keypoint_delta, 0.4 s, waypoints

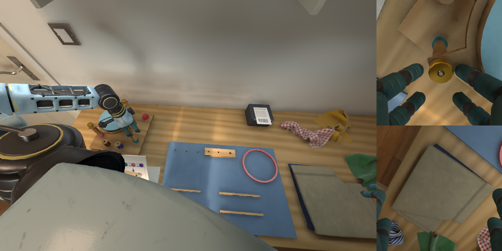R 542 431 6, 0 100 0, -52 0 85, 112, tips 19 -66 131, 19 66 131, -19 66 131, -19 -66 131. L -262 574 350, 7 100 5, -53 0 85, 33, tips 19 25 131, 19 -25 131, -19 -24 131, -19 24 131. Base. Head 29 57. Camera 713, 0 84 54, 100 0 0

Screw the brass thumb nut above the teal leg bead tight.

R500500500i500500500m500500500r500500500 L500500499525501495483500489t500500500i500500500m500499500r500500500 B500500500 E500499
